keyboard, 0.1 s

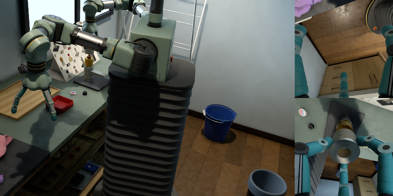R -265 747 1854, 0 100 0, 60 0 80, 50, tips 0 -32 146, 29 17 146, -29 16 146. L -312 648 986, 0 100 0, 15 0 99, 142, tips 0 82 147, 71 -41 147, -71 -41 147. Base. Camera 1786, 6 50 87, 99 -11 0

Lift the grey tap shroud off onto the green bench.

R> d1 r3 s15 x15
